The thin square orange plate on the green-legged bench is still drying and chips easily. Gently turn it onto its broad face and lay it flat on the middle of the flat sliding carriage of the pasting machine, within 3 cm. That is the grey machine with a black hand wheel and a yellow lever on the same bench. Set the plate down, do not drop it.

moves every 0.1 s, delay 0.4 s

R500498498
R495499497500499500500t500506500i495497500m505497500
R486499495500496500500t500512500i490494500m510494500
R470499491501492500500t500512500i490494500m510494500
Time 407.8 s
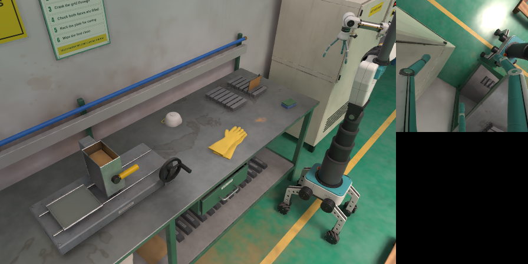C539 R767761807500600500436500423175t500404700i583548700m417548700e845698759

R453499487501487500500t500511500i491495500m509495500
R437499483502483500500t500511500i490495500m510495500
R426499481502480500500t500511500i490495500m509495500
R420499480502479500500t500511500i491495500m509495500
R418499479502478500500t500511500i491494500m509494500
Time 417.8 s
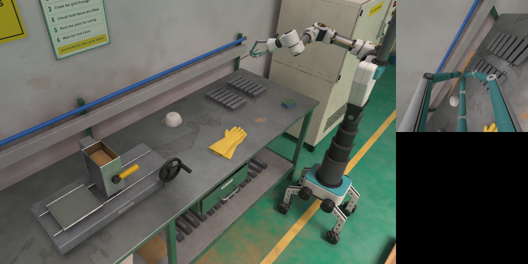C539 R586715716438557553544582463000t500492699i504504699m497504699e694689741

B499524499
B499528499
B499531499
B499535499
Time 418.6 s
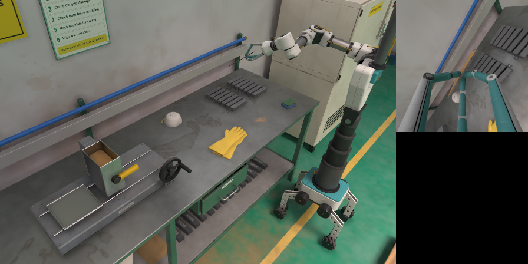C539 R576716704438557554543582462000t500492699i504504699m497504699e684689728

B498551498
B499554498
B499556498
B498559498
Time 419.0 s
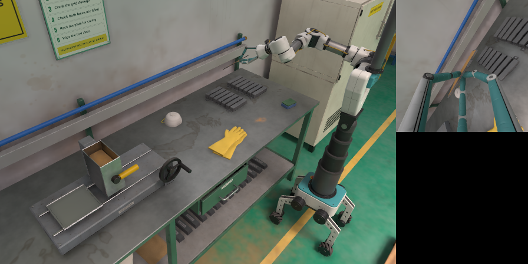C539 R566715691438557554543582462000t500492699i504504699m497504699e673689715

B498562498
B498564498
B498566498
B498568498
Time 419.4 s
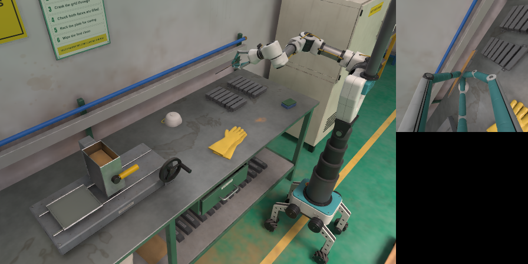C539 R552716674439557554543582462000t500492699i504504699m497504699e660689698

B498571498
B498572498
B498574498
B498575497
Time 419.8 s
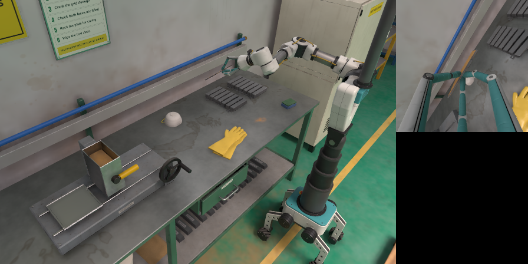C539 R536716655439557555543582462000t500492699i504504699m497504699e644689678

B498576497
B498577498
B497578498
B497579497
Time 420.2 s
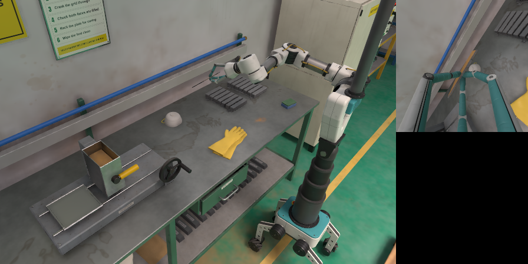C539 R517716632439557555543582462000t500492699i504504699m497504699e625689655

B498579497
B498579498
B498579498
B498580497
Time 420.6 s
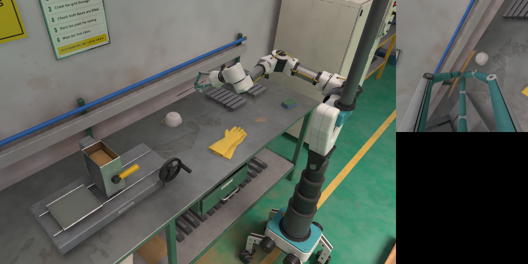C539 R497716609440557555542582461000t500492699i504504699m497504699e605689631

B498580497
B497579498
B497578498
B498577497
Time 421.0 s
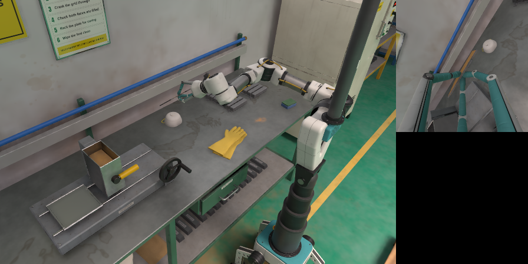C539 R478716588440558556542582461000t500492699i504504699m497504699e584689606

B498576497
B498575498
B498574498
B498572498
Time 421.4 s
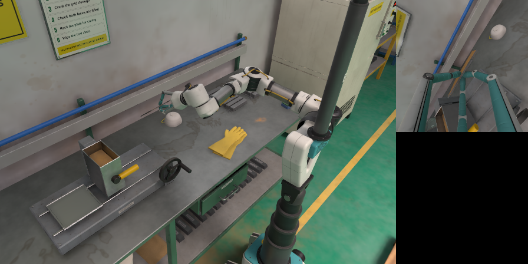C539 R454716561441557556542582461000t500492699i504504699m497504699e563689581

B498571498
B498569498
B498567497
B498564498
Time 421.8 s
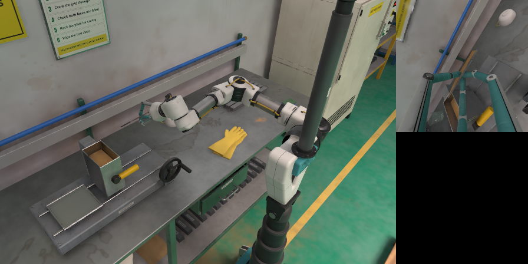C539 R437716541441557557542582460000t500492699i504504699m497504699e543689558

B498562498
B498560498
B498557498
B499554498
